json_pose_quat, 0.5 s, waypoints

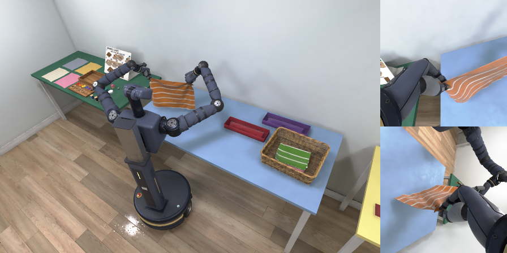R 533 -194 323, 53 26 -81, -60 79 -14, 0, tips 11 40 125, 17 51 125, 6 45 63, -11 43 56, -22 42 51. L 534 167 324, 0 -26 -97, -100 0 0, 0, tips 13 -40 125, 17 -51 126, 7 -45 63, -10 -43 56, -22 -42 51. Base. Camera -918 -794 1336, 66 30 -69, 32 -94 -10
{"right": {"position": [0.533, -0.194, 0.323], "rotation": [0.308, -0.326, 0.893, 0.034], "gripper": 0.000, "thumb": [0.011, 0.040, 0.125], "index": [0.017, 0.051, 0.125], "middle": [0.006, 0.045, 0.063], "ring": [-0.011, 0.043, 0.056], "little": [-0.022, 0.042, 0.051]}, "left": {"position": [0.534, 0.167, 0.324], "rotation": [0.093, 0.702, -0.701, 0.091], "gripper": 0.000, "thumb": [0.013, -0.040, 0.125], "index": [0.017, -0.051, 0.126], "middle": [0.007, -0.045, 0.063], "ring": [-0.010, -0.043, 0.056], "little": [-0.022, -0.042, 0.051]}, "base": [0.000, 0.000, 0.000]}

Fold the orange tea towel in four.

{"right": {"thumb": [0.016, 0.053, 0.121], "index": [0.019, 0.039, 0.121], "ring": [-0.011, 0.044, 0.055], "little": [-0.021, 0.041, 0.051]}, "left": {"thumb": [0.016, -0.054, 0.120], "index": [0.018, -0.039, 0.121], "ring": [-0.011, -0.043, 0.056]}}
